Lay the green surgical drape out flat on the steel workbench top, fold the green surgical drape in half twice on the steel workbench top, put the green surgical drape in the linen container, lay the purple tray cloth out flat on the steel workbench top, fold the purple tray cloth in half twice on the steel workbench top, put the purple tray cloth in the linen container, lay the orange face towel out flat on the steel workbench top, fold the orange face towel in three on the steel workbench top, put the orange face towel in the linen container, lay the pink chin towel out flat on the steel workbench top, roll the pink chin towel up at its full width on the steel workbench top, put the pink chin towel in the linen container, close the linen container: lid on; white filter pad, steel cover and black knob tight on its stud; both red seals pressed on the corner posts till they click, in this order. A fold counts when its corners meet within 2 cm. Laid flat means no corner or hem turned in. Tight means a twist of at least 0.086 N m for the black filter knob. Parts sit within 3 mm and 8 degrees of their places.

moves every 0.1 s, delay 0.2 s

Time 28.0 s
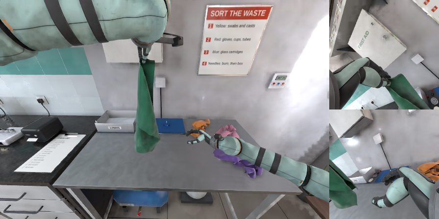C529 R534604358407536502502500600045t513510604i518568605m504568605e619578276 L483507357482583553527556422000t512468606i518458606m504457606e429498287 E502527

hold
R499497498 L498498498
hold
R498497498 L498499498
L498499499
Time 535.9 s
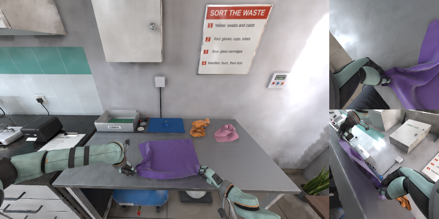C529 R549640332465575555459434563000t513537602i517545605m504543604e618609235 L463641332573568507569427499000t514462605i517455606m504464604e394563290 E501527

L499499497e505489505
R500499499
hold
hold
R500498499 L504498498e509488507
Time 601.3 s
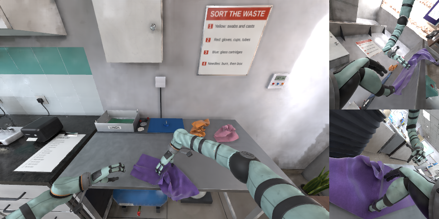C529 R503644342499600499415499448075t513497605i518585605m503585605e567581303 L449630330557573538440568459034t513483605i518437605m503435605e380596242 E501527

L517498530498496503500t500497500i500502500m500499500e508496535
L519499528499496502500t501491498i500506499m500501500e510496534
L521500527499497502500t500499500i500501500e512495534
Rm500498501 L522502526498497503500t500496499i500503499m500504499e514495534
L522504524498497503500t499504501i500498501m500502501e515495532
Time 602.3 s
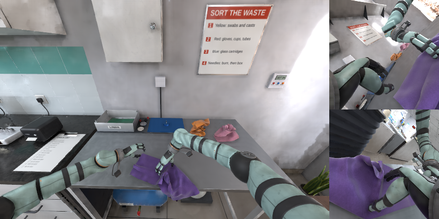C529 R503644341499600499415499448075t513497605i518585605m503585605e568581303 L468633358545580538439560447027t512480605i518441605m503441605e391591274 E501527

L508506506499497502500e508494513
L505507502
Rt500502500 L502507500
L500508500
L500509500
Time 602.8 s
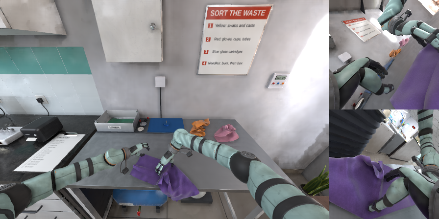C529 R502644341499600499415498448075t513497605i518585605m503584606e568581303 L472638363542583538439556444026t513480604i518441605m503441605e396590281 E501527

L501508499
L501505498
Rm501499500
hold
hold
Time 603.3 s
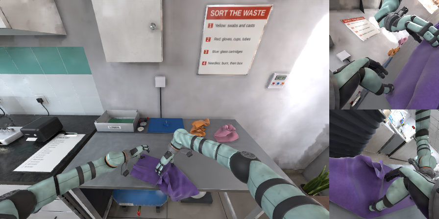C529 R503644341499600499415498448074t513498604i518585605m503584605e568581303 L472642363542583538439556444026t513480604i518441605m503441605e398595279 E501527

L501499500
R502500499
R502497499
R501492499t499501501i500499500m500499500
R501486499t499499501
R502482499i500498500m499499500
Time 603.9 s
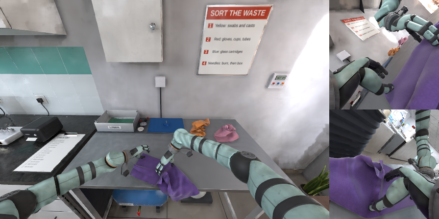C529 R503644341499600499415499448074t513498604i518585605m504584605e568581303 L472642363542583538439556444026t513480604i518441605m503441605e398595279 E501527

R503483499500502501500t500498499
R503485499500505502500t500500499i500497500m500497500
R506487498499509503500t500502499m500497500
R509489497499513505500t500502501i500496501m500498500
R511491496499514506500t500501500i500497500m500498500 Lt500501501
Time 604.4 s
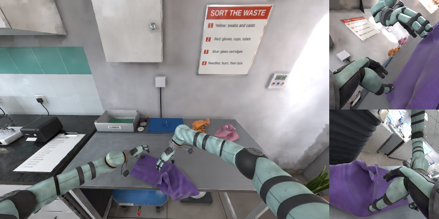C529 R503636341498600499413498451073t513497605i518582605m503582605e573577303 L472642363542583538439556444026t513480604i518441605m503441605e398595279 E501527

R513491495498514506500t500504500i500495500m500495500
R514491494498515506500t500501499e530499490
R515493494499515506500t500503499i500495500m500495500e530498488
R515494494499514506500t500503500i500496500m500495500 Lt500502500
R514495493499514506500t500504500i500495500m500495500
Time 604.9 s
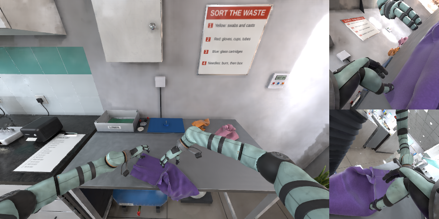C529 R509631340488599499404488476063t513501605i518576605m504577605e589577299 L472642363542583538439556444026t513479605i518441605m503441605e398595279 E501527

R514496493499515505500t500505500i500496500m500495500
R513497494499515505500i500495500m500495500
R511498494500514506500t500504500
R509499494501514506500t500505500i500497500m500496500
R509500493502514506500i500498500
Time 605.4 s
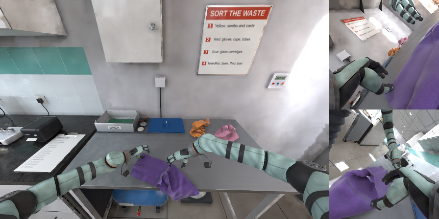C529 R517629338477597503403477507050t513506605i518569605m504569605e606578289 L472642363541583538439556444026t513480605i518441605m503441605e398595279 E501527

R509501492503514506500t500505500i500497500m500497500
R509501492503514506500t500504500
R509501492503514506500t500504500i500497500 Lt501502500
R508502491503514506500t501509499i500494499m500496499
R506502490503513506500t500504500i500497500m500497500
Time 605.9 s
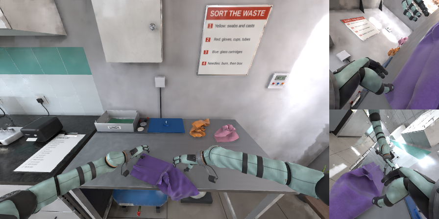C529 R522630335469594513410466529041t513512605i518565605m504565605e614577282 L472642363541583538439556444026t512480605i518441605m503441605e398595279 E501527

R505502490503514506500t500503500i500498500 Lt500502500
R506503491504515506500t500507499i500495500m500497500
R506504493504515505500t500501500i500499500m500499500
R505505494504515505500t500505499i500496499m500498499
R504505495504515506500t500499500i500501500m500499500
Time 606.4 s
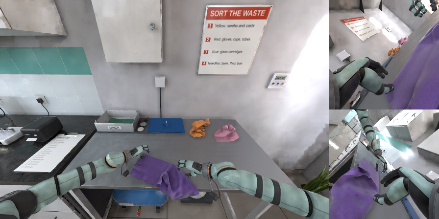C529 R526631331463589527426454549030t513518604i518560605m504562605e619592266 L472642363541583538439556444026t513480604i518441605m503441605e398595279 E501527

R503505496503514505500t500502500i500498500
R502506498503512504500t500499501i500501501m500499501
R501506499502509503500t500503500i500499500m500499500
R501508499501505501500t500509498i500495499m500497499
R500509499501502500500t500499500i500501500m500499500
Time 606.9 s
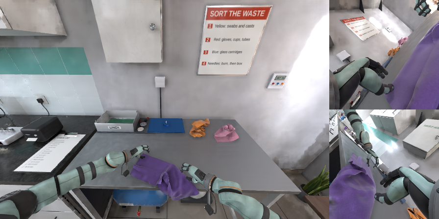C529 R529634329464583542447444564025t513521604i518558605m504560605e609615244 L472642363541583538439556444027t513480604i518441605m503441605e398595280 E501527

R500510499
R500511499i500503501
R500508499
R500505499
R500502499
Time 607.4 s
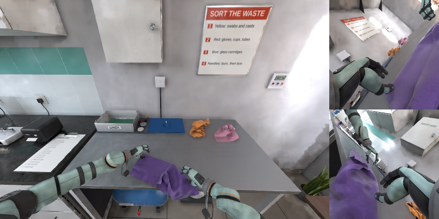C529 R529640329465583544449444565025t513521604i518559605m504559605e607617241 L472642363541583538439556444027t513480604i518441605m503441605e398595280 E501527

hold
hold
hold
hold
R499499499t500499501
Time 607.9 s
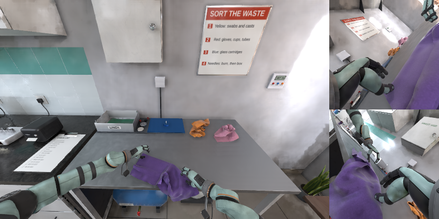C529 R529641329465583544449444565025t513521604i518558606m504559605e607617241 L472642363541583538439556444027t513480604i518441605m503441605e398595280 E501527

R499499500
R499499500
Rt500498500
hold
hold
Rt500497500
R500500499 Lt500501501
L500499499
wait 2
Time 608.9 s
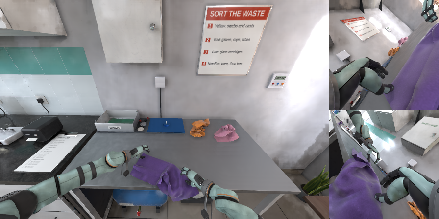C529 R528642330465583544449444565025t513521604i518558606m504559605e607618242 L472642363541583538439556444026t513480605i518441605m503441605e398595280 E501527

Lt499502500
R501499500t500496501 L499500498
R503499501 L498500496
R505500502 L496499492
R507500503 L493499488
R508500504 L492500486t500503500
R508500504t498495500 L492500486
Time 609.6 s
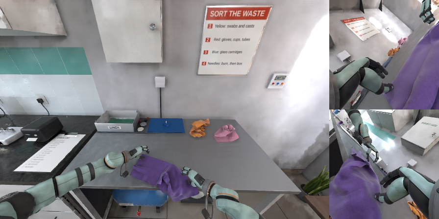C529 R530641330465583544449444565025t514521604i518558606m504559605e608617242 L471642361541583538439556444025t512479605i518441605m503441605e397595278 E501527

R507500503 L493499486t500504500
R506499503 L494499486
R505499502 L494500485t501505500
L494499485
R501500500 L495499485t501505501
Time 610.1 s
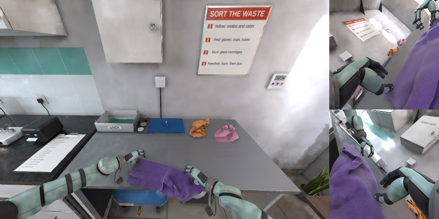C529 R533641332465583544449444565026t513520604i518558606m504559605e611614244 L467642354541583538439556444025t512479604i518441605m503441605e391594273 E501527

L496500485
Rt499495501 L497500484
L496499484t500505501
R500500499 L496499484
L497500485
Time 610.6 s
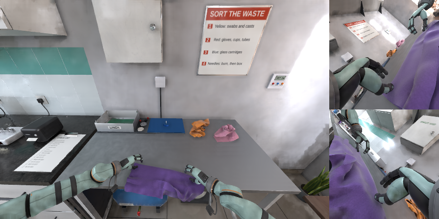C529 R534641333465583544449444565026t513520604i518558606m504559605e611614244 L464642346541583538439556444025t513479604i518441605m503441605e387593267 E501527

R500500498 L497500485t500506501
L497500484
R500499498 L498499483
R499499498 L498499483
R499500498 L499500486t499506501
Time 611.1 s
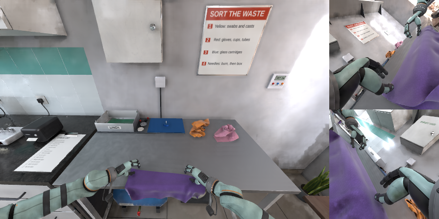C529 R534641332465583544449444565026t512520604i518558606m504559605e611614244 L462642337541583538439556444026t513479604i518441605m503441605e382592259 E501527

R499500498 L499500490
R500500498t500496501 L500500493
hold
hold
Lt500507501
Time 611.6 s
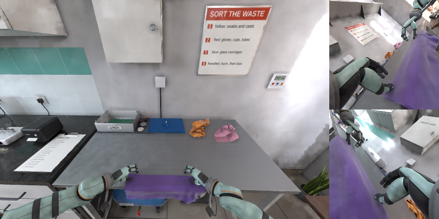C529 R534641332465583544449444565026t512520604i518558606m504559605e611614243 L461642331541583538439556444026t513479605i518441605m503441605e381592256 E501527

hold
hold
hold
hold
Rt501494501
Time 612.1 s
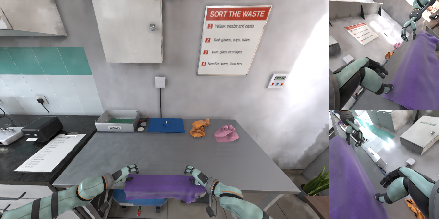C529 R534641332465583544449444565025t512521605i518558606m504559605e611614243 L461642331541583538439556444026t512479605i518441605m503441605e380592256 E501527

Rt501494500 Lt500508501
hold
hold
hold
hold
